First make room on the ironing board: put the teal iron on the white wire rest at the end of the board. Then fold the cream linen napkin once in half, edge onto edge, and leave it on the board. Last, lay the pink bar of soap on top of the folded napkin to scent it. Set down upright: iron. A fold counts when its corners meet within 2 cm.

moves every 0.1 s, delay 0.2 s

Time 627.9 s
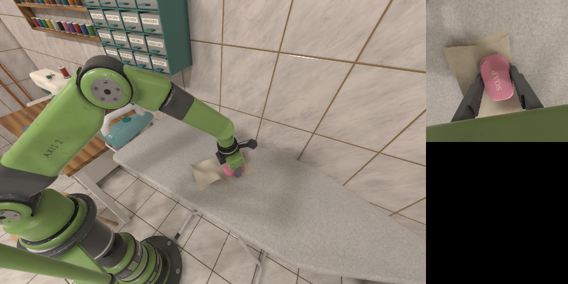C544 R521628342525596510537500407051

hold
hold
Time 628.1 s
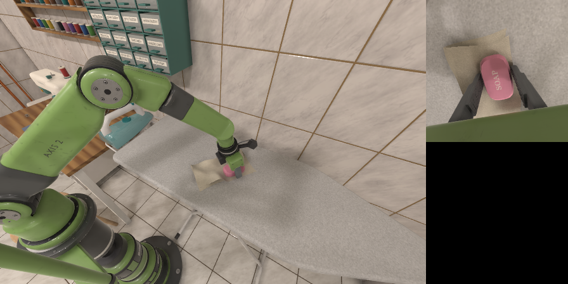C544 R521628342525596510537500407059

R499498500500500500504
R499496499
R497491498500500500510
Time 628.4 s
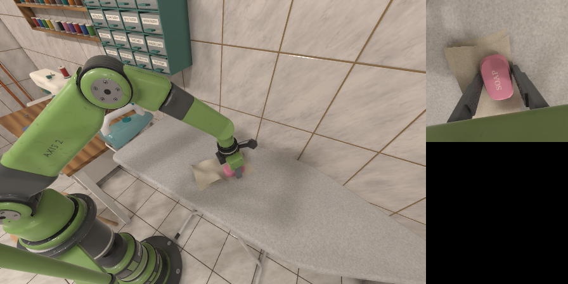C544 R521628342525596510537500407059

R495484497
R489477494500500501510
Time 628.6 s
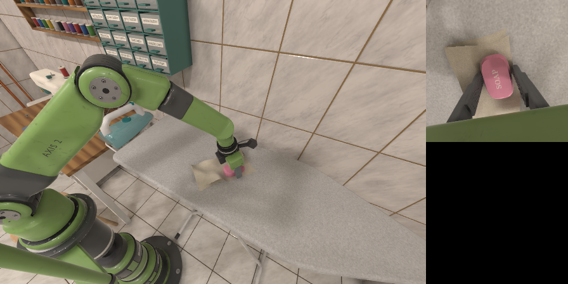C544 R520627342525596510537500407067

R481473489498500504500
R473472484497500508514
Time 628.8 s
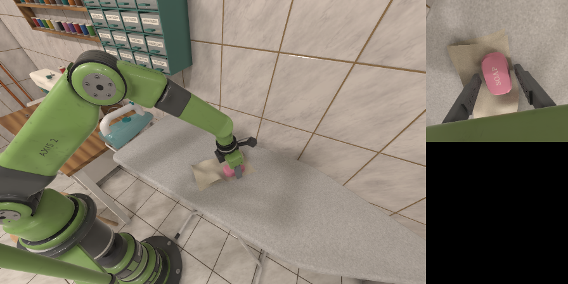C544 R519623341525596510537500407072

R466473479496501511500
R463475476495500512513
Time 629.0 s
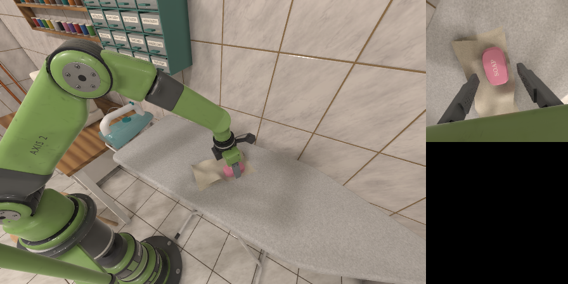C544 R514617339522597509537500407082

R465478477495500512500
R472483482496500510506
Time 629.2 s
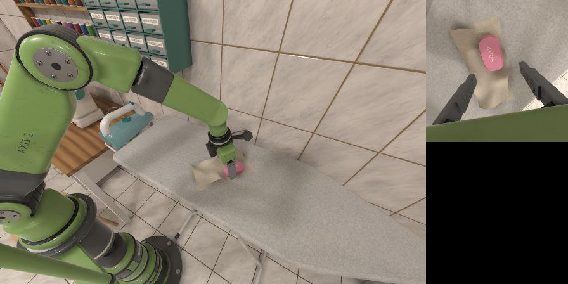C544 R507611334514599506537500407093

R478487486497500508500
R485491490498500505500
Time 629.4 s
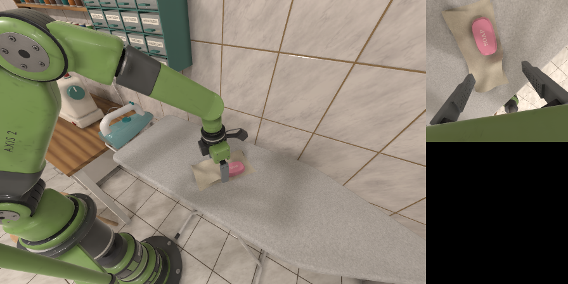C544 R500607329506600503537500407102

hold
R498499499499500501500
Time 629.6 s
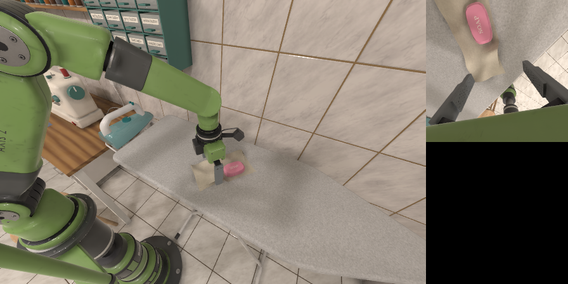C544 R496605327502600501537500407104

hold
hold
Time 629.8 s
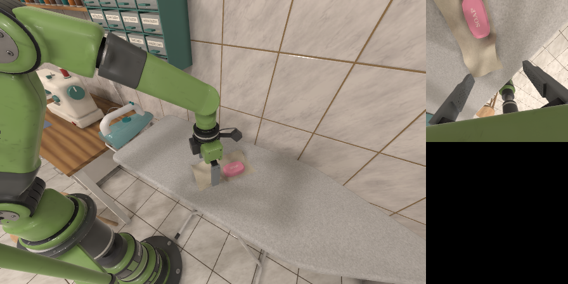C544 R495604326501600501537500407104

hold
hold
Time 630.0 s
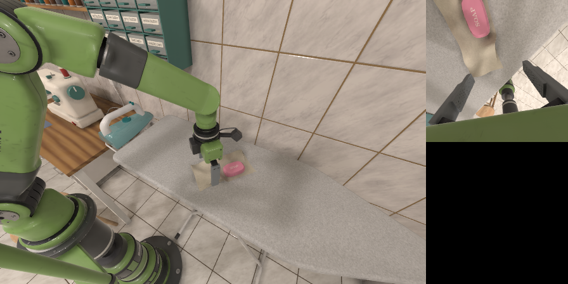C544 R495604326500600500537500407104

hold
hold
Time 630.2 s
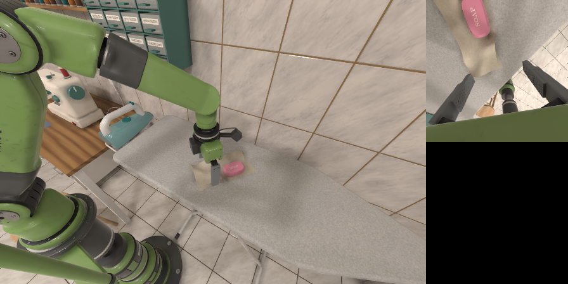C544 R495604326500600500537500407104

hold
hold
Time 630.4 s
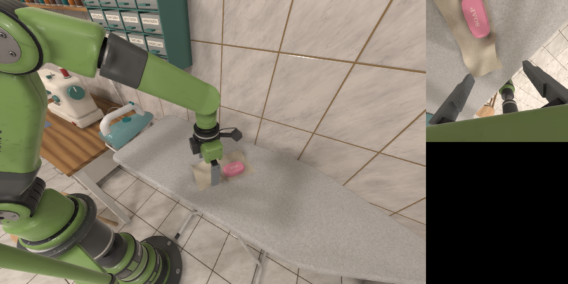C544 R495604326500600500537500407104

hold
hold
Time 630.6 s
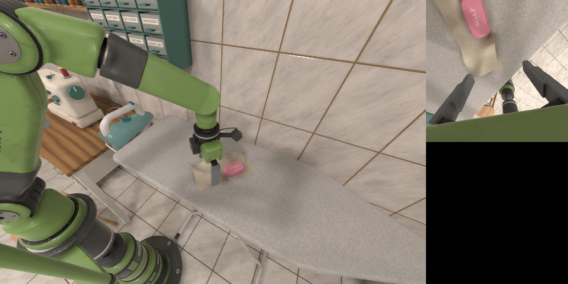C544 R495604326500600500537500407104

hold
hold
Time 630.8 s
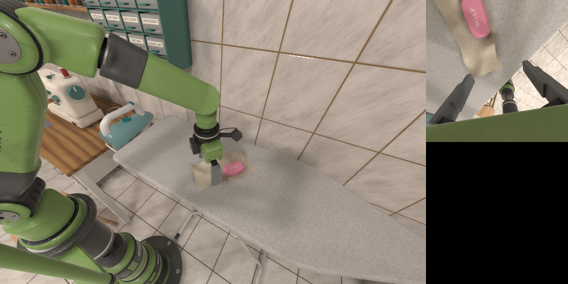C544 R495604326500600500537500407104

done
